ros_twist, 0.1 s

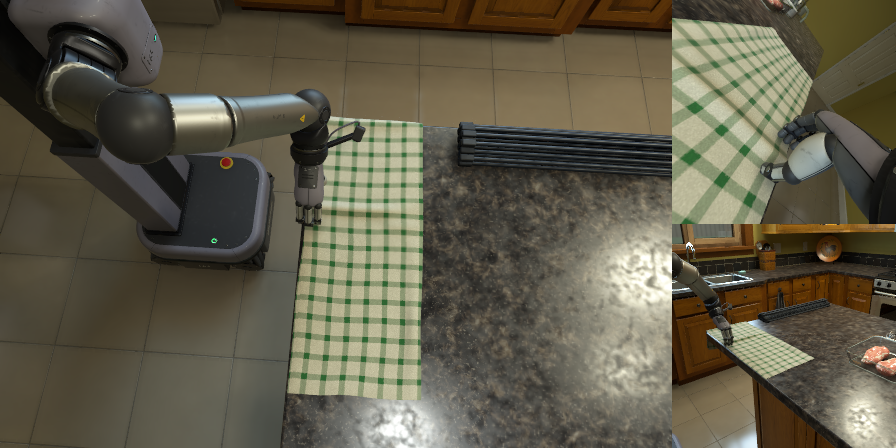R 459 -261 929, 3 -3 -100, -4 -100 3, 40, tips 13 13 104, 17 66 105, 4 66 105, -11 66 103. Camera 519 -581 1767, -2 32 -95, 100 7 0

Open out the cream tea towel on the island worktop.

twist: {linear: {x: 0.000, y: 0.000, z: 0.000}, angular: {x: 0.00, y: 0.00, z: 0.00}}
gripper: {position: 0.032}
thumb: {thumb_x: 0.000, thumb_y: 0.000, thumb_z: 0.000}
index: {index_x: 0.000, index_y: -0.012, index_z: 0.000}
middle: {middle_x: 0.000, middle_y: -0.013, middle_z: 0.000}
ring: {ring_x: 0.000, ring_y: -0.022, ring_z: 0.000}
